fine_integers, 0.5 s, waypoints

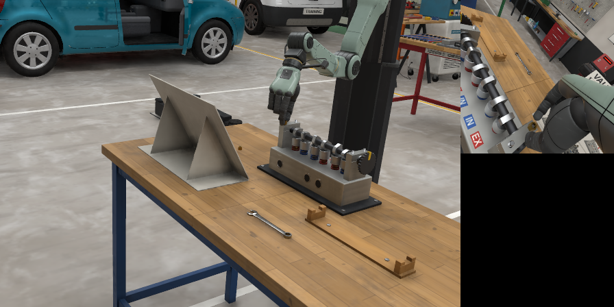R 671 -254 1044, -1 -1 -100, 98 -22 -1, 12, tips 19 34 148, 20 79 149, 8 53 90, -13 49 79. Base. Camera 2387 -59 1549, -92 -20 -35, -23 97 7
67092,-25379,104407,24538,19598,-190,1226,1931,3422,14835,2044,7853,14947,758,5264,8961,-1336,4875,7927,0,0,0

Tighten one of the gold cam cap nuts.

67285,-25311,104360,15845,27189,-114,1214,1909,3379,14834,2046,7906,15021,791,5244,8942,-1334,4873,7899,-4,0,-4
